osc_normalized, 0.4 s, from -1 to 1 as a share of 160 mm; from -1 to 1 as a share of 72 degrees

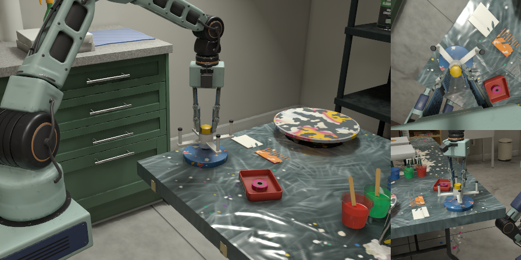R 584 70 110, 0 0 -100, 69 -72 0, 33. Camera -219 -735 592, 63 67 -40, 73 -68 1

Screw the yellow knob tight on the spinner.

[0.003, 0.002, 0.001, 0.000, -0.003, -0.002, 0.25]
